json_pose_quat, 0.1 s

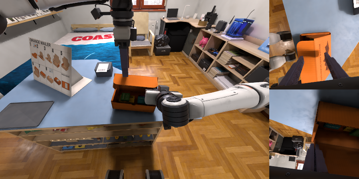R 489 -108 119, 83 -2 -55, 5 100 4, 2. L 504 40 234, -6 1 -100, 100 0 -6, 66. Base. Head 0 46. Camera 150 1 471, 69 0 -72, 0 -100 0
{"right": {"position": [0.489, -0.108, 0.119], "rotation": [0.472, 0.033, 0.881, 0.004], "gripper": 0.002}, "left": {"position": [0.504, 0.040, 0.234], "rotation": [0.023, -0.707, -0.706, 0.019], "gripper": 0.066}, "base": [0.000, 0.000, 0.000], "head": [0.001, 0.804]}

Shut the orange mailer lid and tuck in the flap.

{"right": {"position": [0.490, -0.109, 0.116], "rotation": [0.468, 0.035, 0.883, 0.003], "gripper": 0.000}, "left": {"position": [0.506, 0.039, 0.232], "rotation": [0.020, -0.716, -0.697, 0.022]}, "head": [0.002, 0.804]}
